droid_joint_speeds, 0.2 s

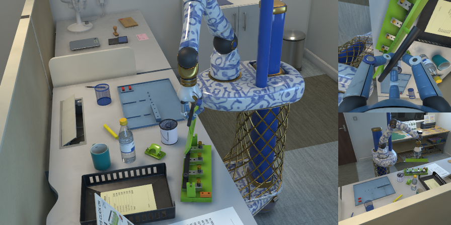R joints -33 28 27 100 -15 56 88, 333 374 278, 0 0 -100, 93 -38 0, 0, tips 0 -8 144, 5 1 145, -5 1 145. Torso joints 593. Base. Camera 635 1588 1106, -15 -83 -54, -97 22 -6

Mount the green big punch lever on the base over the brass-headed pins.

[-0.17, 0.33, -0.12, 0.10, -0.21, -0.40, 0.09, 0.71, 0.000, 0.000, 0.000, 0.000, 0.000, 0.000, 0.000, 0.000, 0.000, 0.000, 0.000, 0.000, 0.00]
